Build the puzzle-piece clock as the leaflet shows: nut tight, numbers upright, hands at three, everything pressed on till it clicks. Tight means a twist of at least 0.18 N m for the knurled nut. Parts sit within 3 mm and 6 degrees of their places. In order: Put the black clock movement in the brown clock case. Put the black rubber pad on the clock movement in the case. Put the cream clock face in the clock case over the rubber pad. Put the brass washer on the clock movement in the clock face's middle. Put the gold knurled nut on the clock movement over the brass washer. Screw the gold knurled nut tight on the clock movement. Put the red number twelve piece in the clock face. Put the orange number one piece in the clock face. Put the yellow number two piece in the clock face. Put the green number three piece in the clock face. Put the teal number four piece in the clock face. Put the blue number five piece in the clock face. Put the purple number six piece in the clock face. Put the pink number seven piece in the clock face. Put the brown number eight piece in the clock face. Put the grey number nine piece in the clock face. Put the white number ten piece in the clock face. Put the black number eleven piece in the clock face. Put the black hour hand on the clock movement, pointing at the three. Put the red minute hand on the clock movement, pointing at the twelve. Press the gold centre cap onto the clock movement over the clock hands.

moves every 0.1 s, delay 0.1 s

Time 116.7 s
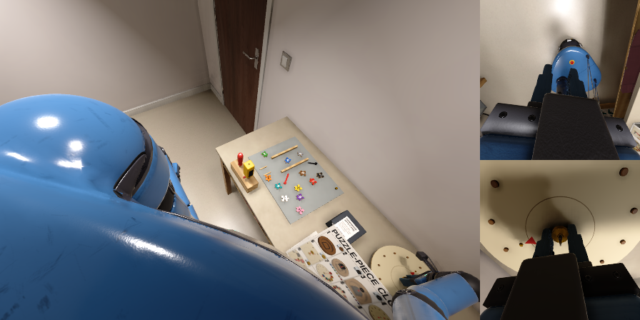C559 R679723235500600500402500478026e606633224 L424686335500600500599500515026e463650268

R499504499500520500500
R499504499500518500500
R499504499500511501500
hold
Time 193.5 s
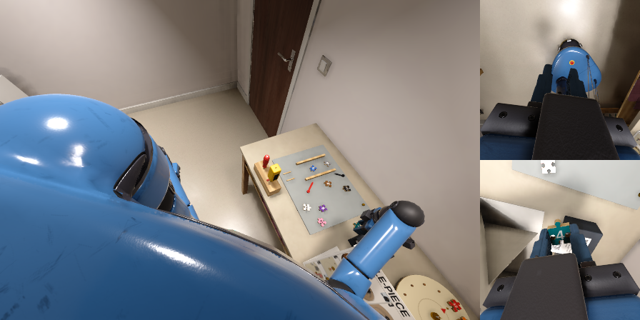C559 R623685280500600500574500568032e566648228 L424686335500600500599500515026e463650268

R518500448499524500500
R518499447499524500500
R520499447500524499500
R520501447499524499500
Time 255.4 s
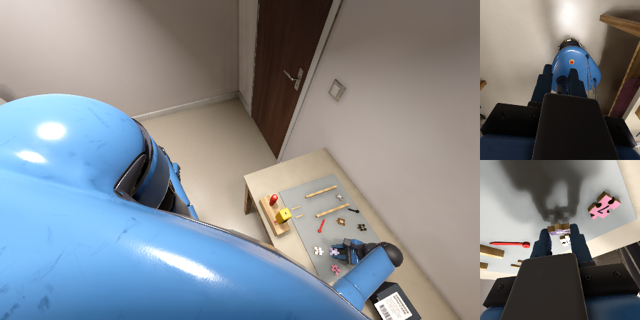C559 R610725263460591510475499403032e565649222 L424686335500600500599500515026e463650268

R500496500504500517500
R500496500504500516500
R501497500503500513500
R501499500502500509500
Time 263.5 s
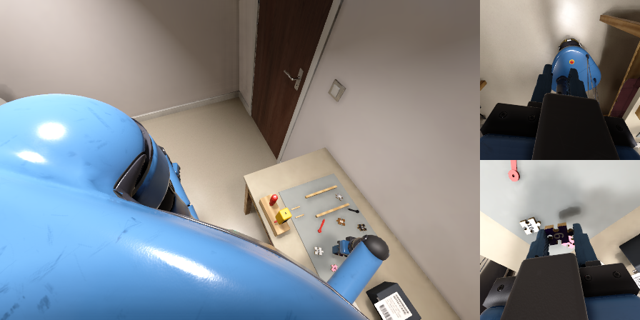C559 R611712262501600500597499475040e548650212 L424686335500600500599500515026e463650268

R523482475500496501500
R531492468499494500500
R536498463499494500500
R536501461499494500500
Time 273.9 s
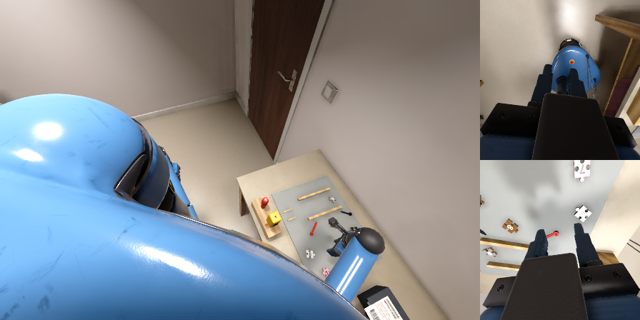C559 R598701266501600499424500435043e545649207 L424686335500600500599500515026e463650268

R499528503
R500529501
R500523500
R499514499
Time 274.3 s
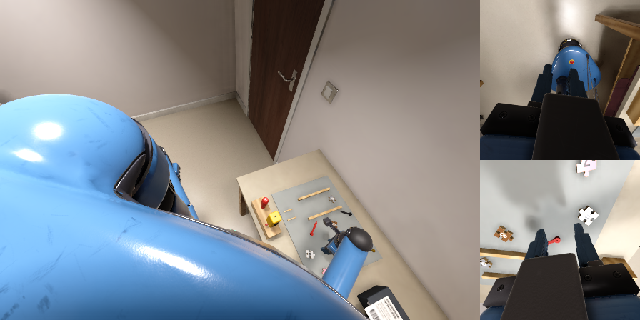C559 R597713267499600500422499437043e545649207 L424686335500600500599500515026e463650268

R499506499
hold
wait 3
R501500500
R501500501
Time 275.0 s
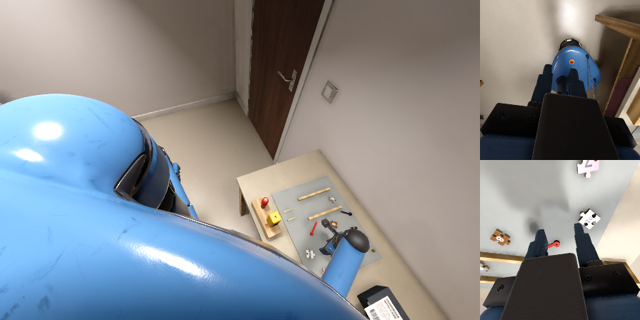C559 R597715267500600500422500437043e545649207 L424686335500600500599500515026e463650268

hold
hold
hold
B498498500
B491492500
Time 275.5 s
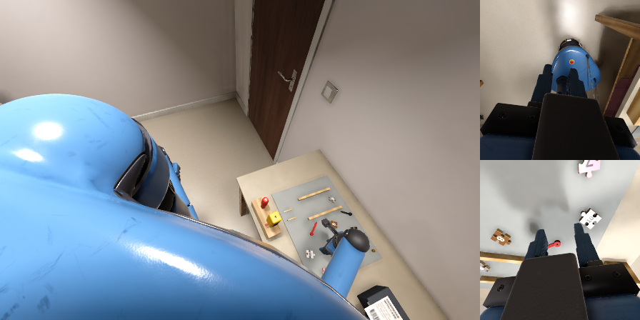C559 R597715267500600500422500437043e545649207 L424686335500600500599500515026e463650268

B481484500
R501499496 B473478501
B468475501
B467475501
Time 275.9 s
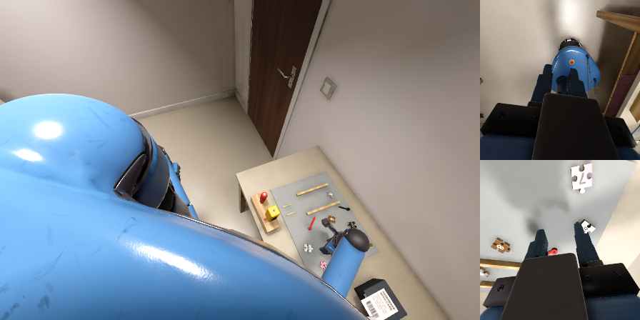C560 R598715266500600499422499437043e546649205 L424687333500600499599500515026e463650266

B471478501
B479484500
B489491500
hold
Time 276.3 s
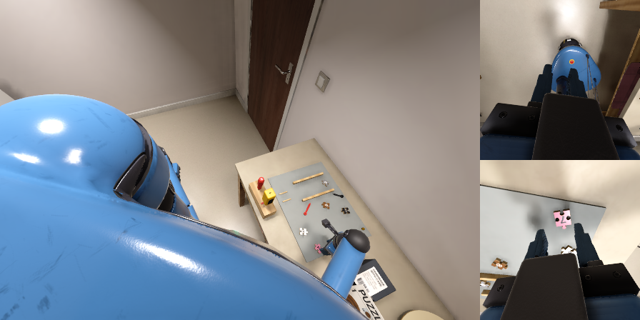C559 R597715269500600501422500437043e545650210 L424685336500600501599500515026e462650271

hold
hold
hold
hold
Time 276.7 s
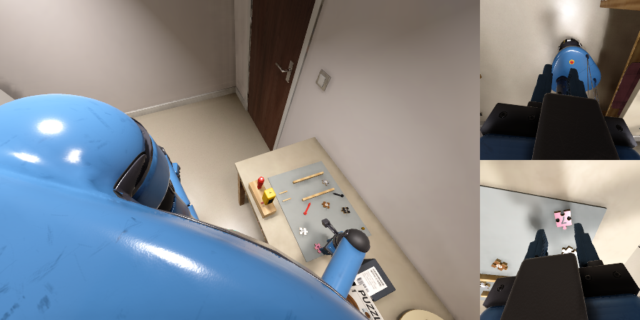C559 R598715266500600500422500437043e545649206 L424686334500600500599500515026e463650267

R497507498500501500500
R494517500500502500500
R495525501
R498529502
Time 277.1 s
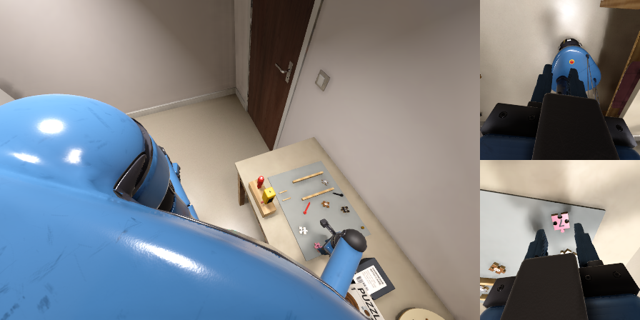C559 R596719268500600500421500438043e545650208 L424686335500600500599500515026e463650269

R500526501
R500519499
R500510498
R500503499501500500485
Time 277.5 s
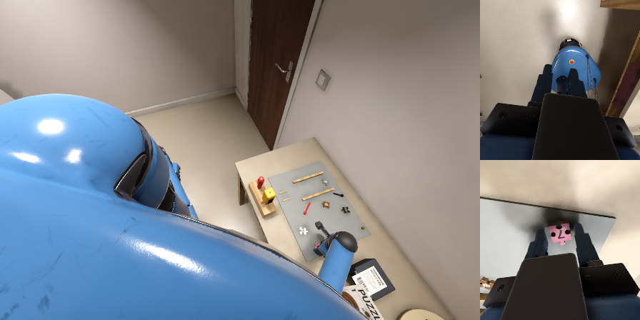C559 R596730267499600500421499439043e547650208 L424686334500600500599500515026e463650268

R500501500
hold
hold
R500500500
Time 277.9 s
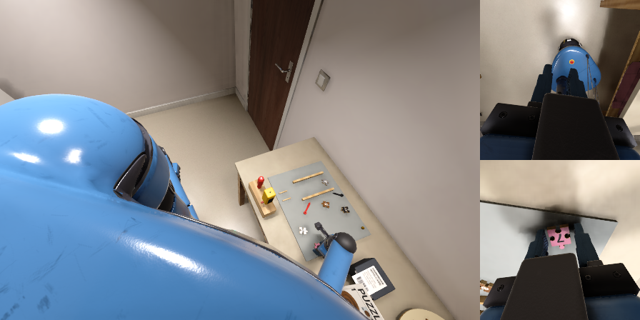C559 R596731267499600500421500439037e547650209 L424686335500600500599500515026e463650268

hold
hold
hold
hold
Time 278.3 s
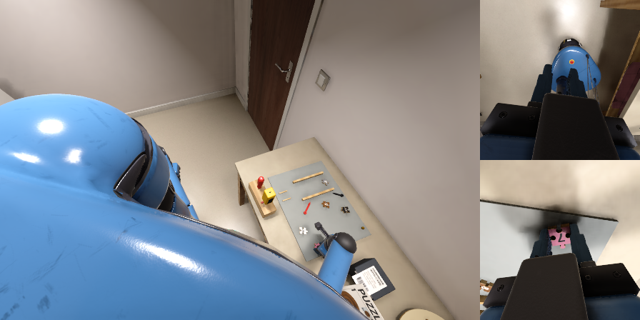C559 R596731267500600501421500439032e547650208 L424686335500600500599500515026e463650268

hold
hold
R499501500
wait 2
R499494500
R499486501
R500474501
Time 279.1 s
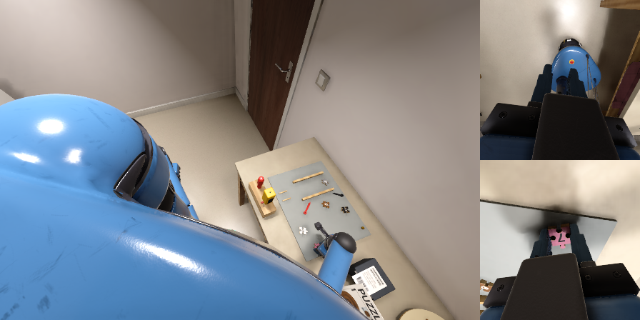C559 R595730267500600500421500439032e546650208 L424686335500600500599500515026e463650268

R500466500
R500471499499500500500
R501481500
R501491500
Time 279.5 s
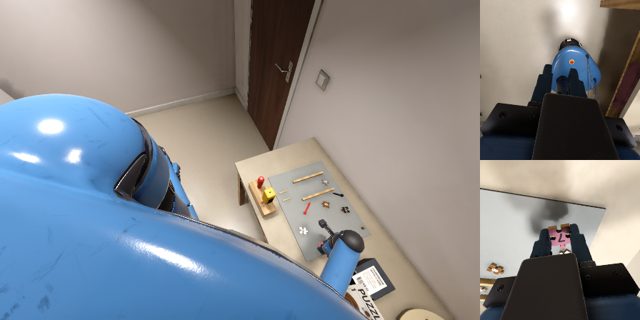C559 R595718267500600500421500439032e545649206 L424686335500600500599500515026e463650268

hold
hold
hold
R500499500 B501501501
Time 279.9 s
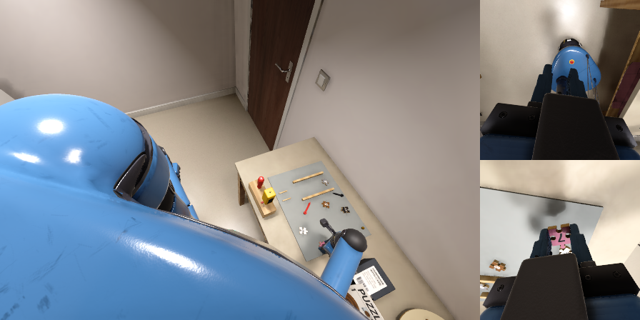C559 R596716267500600500421500439032e545649206 L424686335500600500599500515026e463650268

B506504504
B513510510
B521516517
B528522522
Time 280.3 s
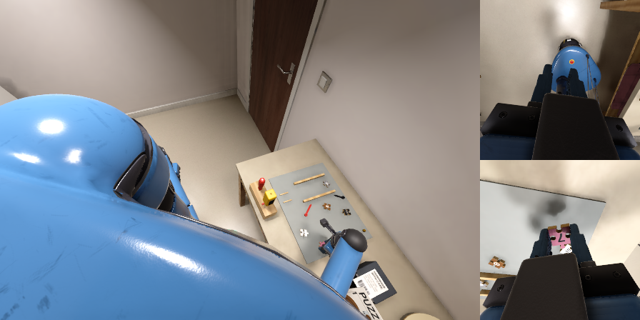C559 R595716269500600500421500439032e545649208 L424686336500600501599500515026e462650270

B533525525
B533526526
B531525525
B527521522
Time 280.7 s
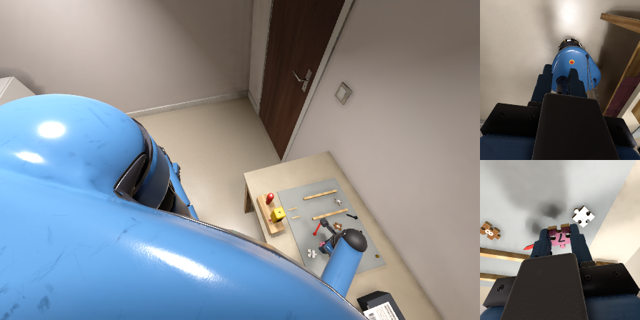C559 R596716267500600499421499439032e545649205 L424686334500600500599500515026e463650267

B520515517
B512509510
hold
hold
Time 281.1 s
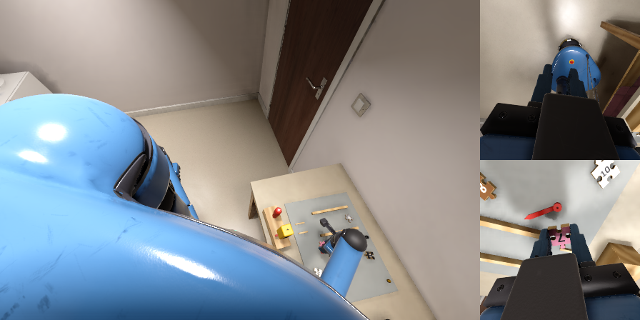C559 R596716267500600499421499439032e545649205 L424686334500600500599500515026e463650267

hold
hold
hold
hold
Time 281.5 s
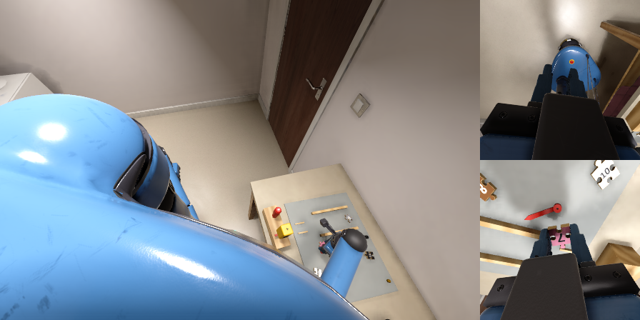C559 R595716268500600500421500439032e545649207 L424686335500600500599500515026e462650269

R500493501
R501485500
R501473499
R501461498
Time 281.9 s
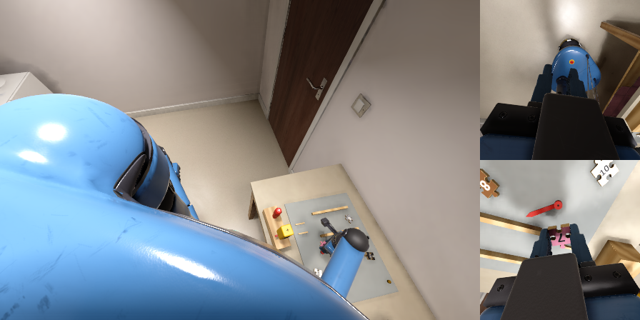C559 R596712267500600500421500439032e545649206 L424686334500600500599500515026e463650268

R502456497500501500500
R504458495500503500500
R511469486499507501500
R520482475499512501500
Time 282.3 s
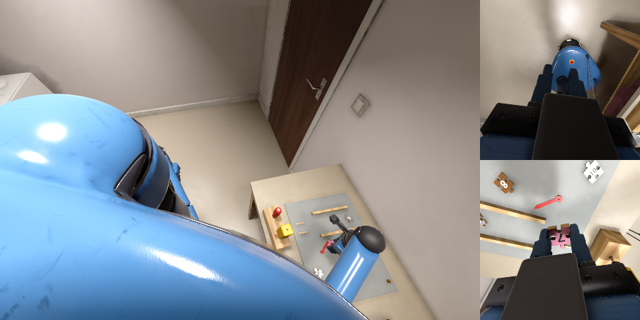C559 R597694266500600501420501440032e545649207 L424686335500600500599500515026e463650268

R527492465500516500500
R530498459499519499500
R532501457499520499500
R533500457499520500500
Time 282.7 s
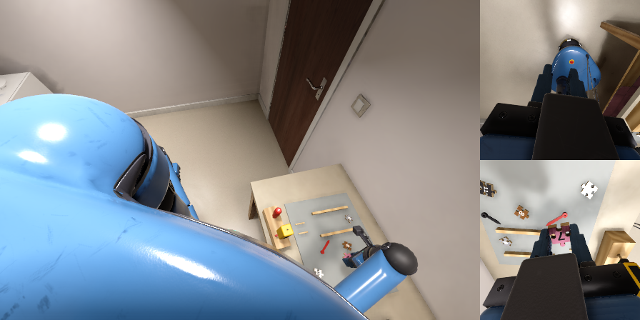C559 R607689252499600501408500460032e543649209 L424686335500600500599500515026e463650268

R529499456499521500500
R525499455499521499500
R520500451499521499500
R515500447499521500500
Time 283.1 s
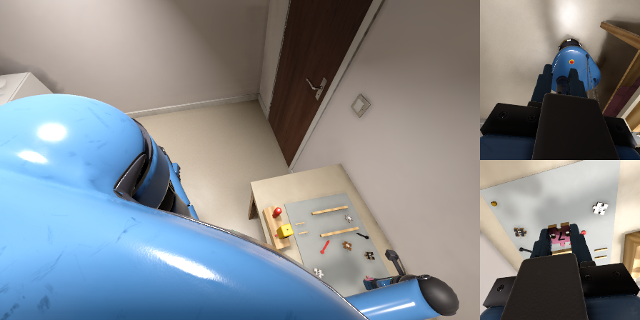C559 R620689233500600501400500491031e545650214 L424686335500600500599500515026e463650268

R514500446499521500500
R515501447499521500500
R515501448499521500500
R515500448498522500500
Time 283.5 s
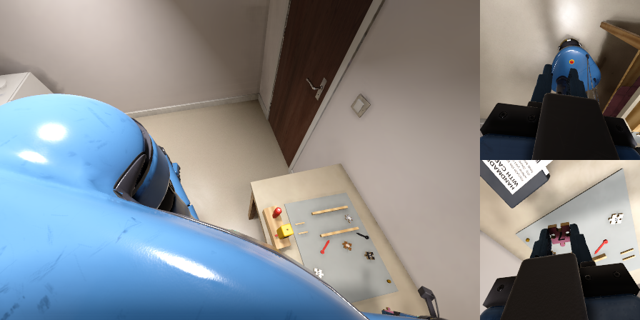C559 R627689210500600501403499523031e550650216 L424686335500600500599500515026e463650268

R514501447498522500500
R513502446499521500500
R512501447500521500500
R512499448499521500500
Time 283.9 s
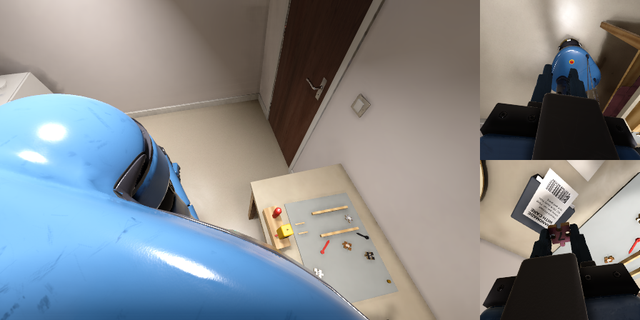C559 R633690186500600501415499553031e560650213 L424686335500600500599500515026e463650268

R512499448499521500500
R513499447499521500500
R513500447499521500500
R513500448499521500500
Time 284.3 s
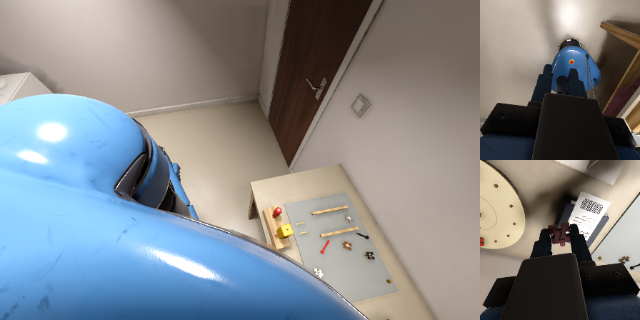C559 R638689163500600501436499577031e572647204 L424686335500600500599500515026e463650268

R513500448499521500500
R513500449500521500500
R513501452500519500500
R511504459499516500500
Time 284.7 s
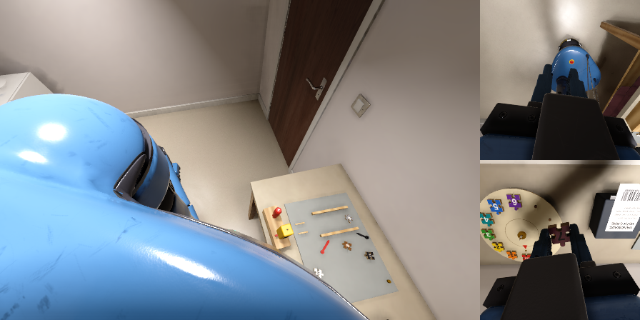C559 R644689141499600501464499593031e583641191 L424686335500600500599500515026e463650268

R508513473499511500500
R504523487499506499500
R501535496
R499544500
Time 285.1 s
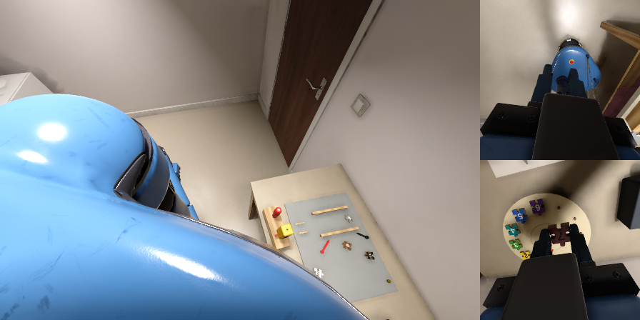C559 R647695128500600501481499598032e589636182 L424686335500600500599500515026e463650269

R499547500
R499544500
R500532499
R500520500
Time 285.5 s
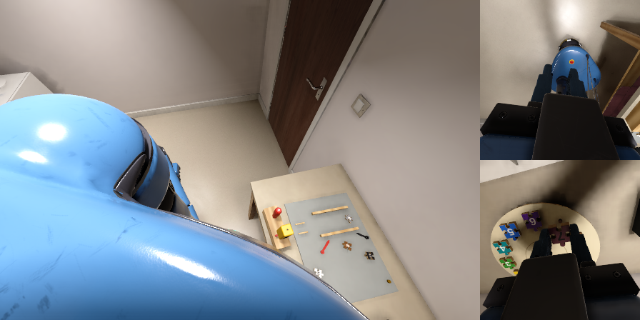C559 R647715128500600501481499598032e591634180 L424686335500600500599500515026e463650268

R500509500
hold
hold
hold
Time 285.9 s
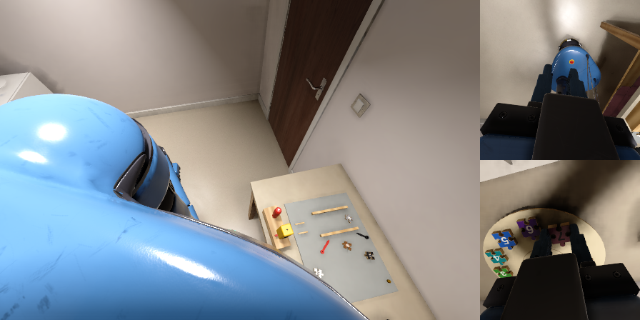C559 R647720128500600500481500598032e592632178 L424686335500600500599500515026e463650268

hold
hold
R501500499
R501500499
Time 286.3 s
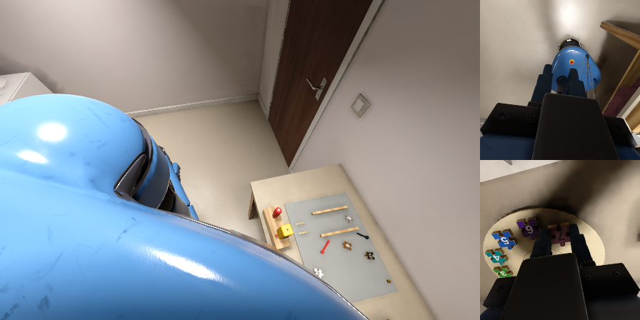C559 R647720128500600500481500598032e592632179 L424686335500600500599500515026e463650268

hold
hold
R500507501500501500490
R500514502
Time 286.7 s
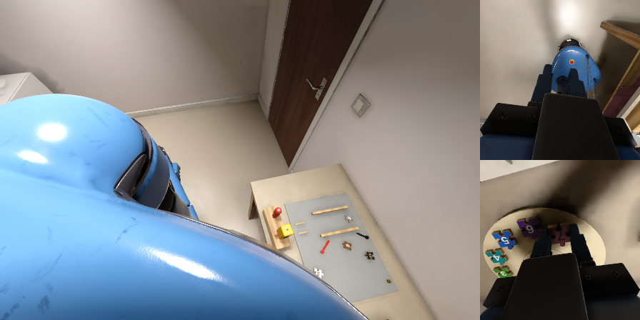C559 R647720127500600500481500598032e593632178 L424686335500600500599500515026e463650268

R501514501
R501511500
R500511500
R499509500
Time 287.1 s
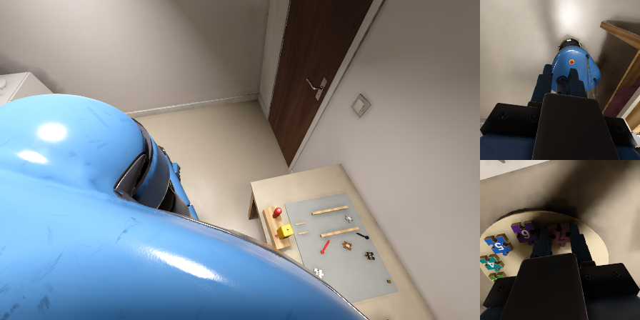C559 R648725127500600500482500598031e596628175 L424686334500600500599500515026e463650268

hold
hold
hold
R499506500
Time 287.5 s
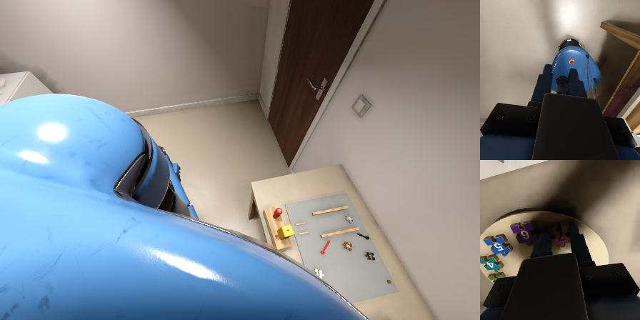C559 R648725127501600500482500598031e598627174 L425687334500600500599500515026e464650267

R499503500
R500501500
R499499499
hold
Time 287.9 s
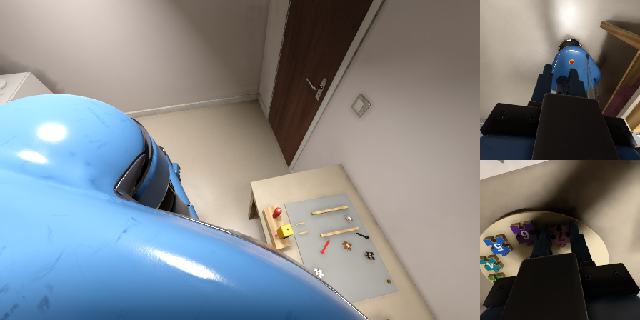C559 R647725128500600500482500598031e596629175 L424686335500600500599500515026e463650268

R498499500
R498501500
R498504500
R498505499
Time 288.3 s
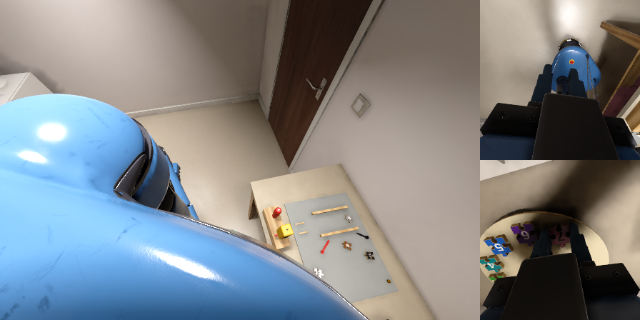C559 R647725128500600500482500598031e595629176 L424686335500600500599500515026e462650268

R498508499
R498510500
R498511500
hold
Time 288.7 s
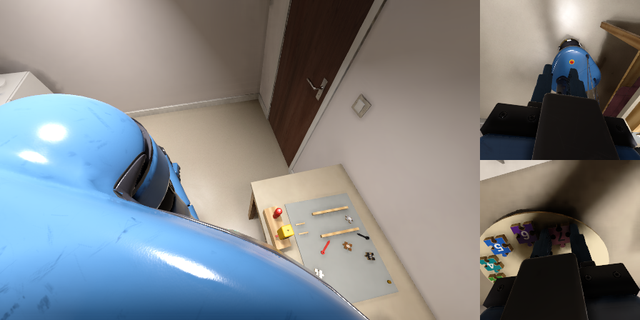C559 R648725127501600500482500598031e598627173 L425687334500600500599500515026e464650267

R498511500
hold
hold
R498508500
R498506500
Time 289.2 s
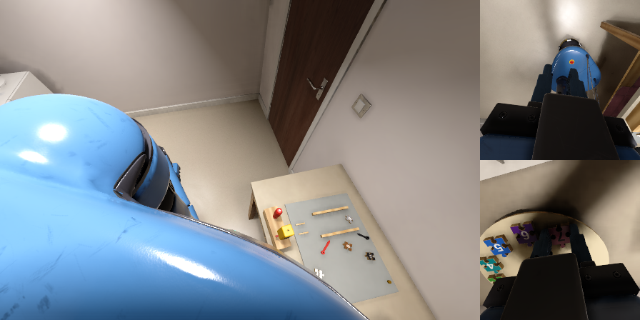C559 R648725127501600500482500598031e598627173 L425687334500600500599500515026e464650267

R498502499
R498499499
R497498499
hold
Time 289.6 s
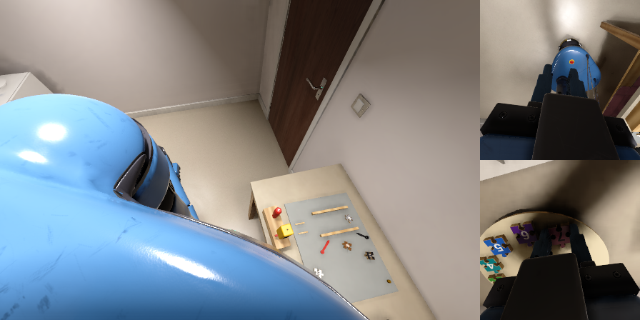C559 R647725128500600501482499598031e595629176 L424686335500600500599500515026e462650268

R497500500
R498502500
R498504500
R498506500
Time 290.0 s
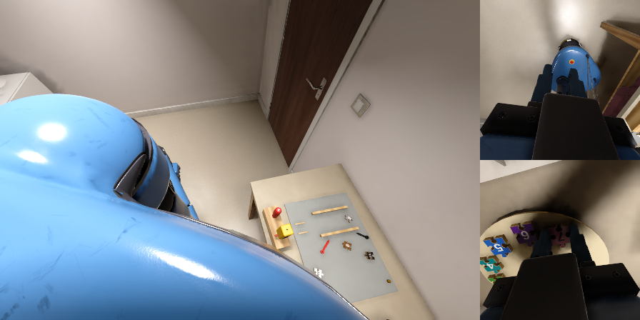C559 R646725128500600500482500598031e595629176 L424686335500600500599500515026e463650268

R498509500
R498511500
hold
hold
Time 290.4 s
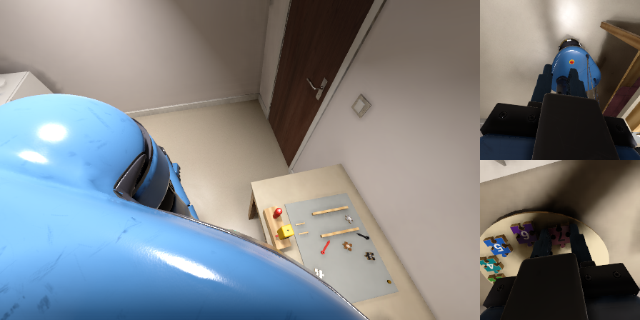C559 R648726126501600500482500598031e598628173 L425687334500600500599500515026e464650267

hold
R498508500
R498505500
R498502500
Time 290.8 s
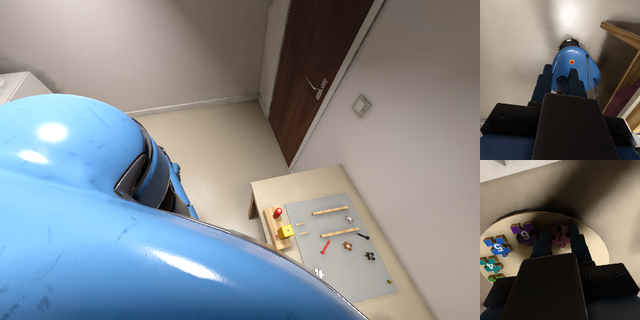C559 R647725127501600500482500598031e597628174 L425687334500600500599500515026e464650267

R498499500
R497498500
hold
R497500500
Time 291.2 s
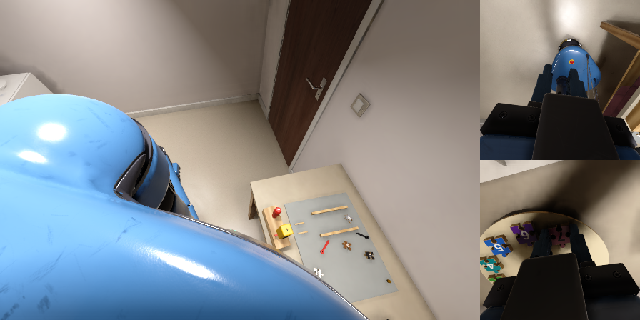C559 R646725128500600501481499598031e594630177 L424686335500600500599500515026e462650269

R498503501
R499505501
R499507501
R499510501
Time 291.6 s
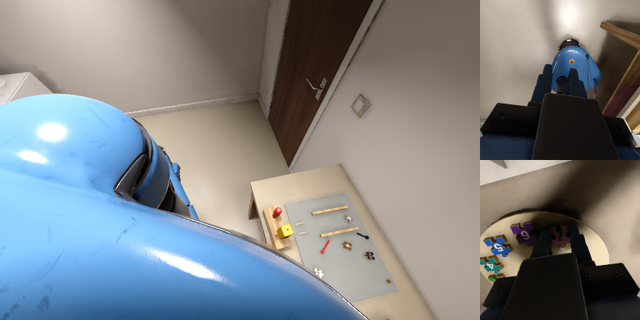C559 R646725127500600500482500598031e595630176 L424686334500600500599500515026e463650268

R499511501
R499512501
hold
hold
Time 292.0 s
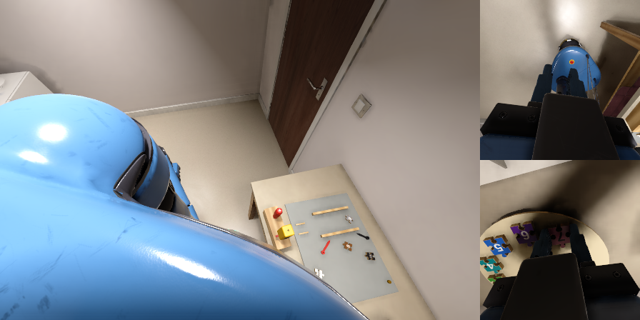C559 R647726126501600500482500598031e597628174 L425687334500600500599500515026e464650267

R499509501
R499506501
R499502501
R499499501
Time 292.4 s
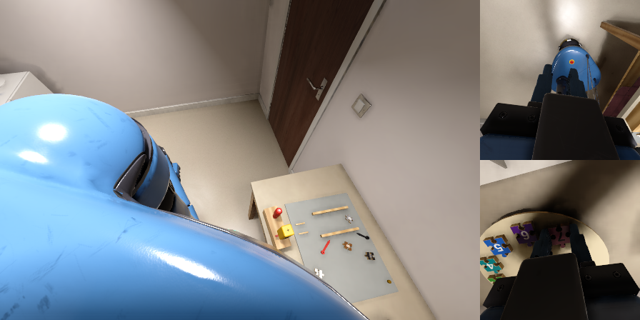C559 R646725127501600500482500598031e595629175 L425686334500600500599500515026e463650268

R498498501
hold
R498500500
R499502500
